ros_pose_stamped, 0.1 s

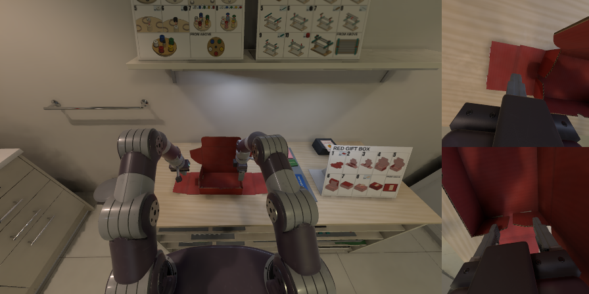R 544 -116 87, 1 -1 -100, 100 1 1, 69. L 535 206 110, 26 -4 -97, 0 -100 4, 0. Base. Camera 24 0 801, 72 -1 -69, -1 -100 0
right_pose: {position: {x: 0.5438, y: -0.1164, z: 0.0874}, orientation: {x: 0.704, y: 0.710, z: 0.001, w: 0.006}}
right_gripper: {position: 0.0692}
left_pose: {position: {x: 0.5345, y: 0.2057, z: 0.1098}, orientation: {x: 0.991, y: 0.001, z: 0.129, w: 0.018}}
left_gripper: {position: 0.0000}
base: {forward: 0.0000, left: 0.0000, turn_left: 0.000}

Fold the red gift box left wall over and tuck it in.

right_pose: {position: {x: 0.5417, y: -0.1167, z: 0.0769}, orientation: {x: 0.705, y: 0.710, z: 0.000, w: 0.002}}
right_gripper: {position: 0.0701}
left_pose: {position: {x: 0.5408, y: 0.2504, z: 0.1020}, orientation: {x: 0.996, y: -0.001, z: 0.085, w: 0.032}}
base: {forward: 0.0001, left: 0.0000, turn_left: 0.000}
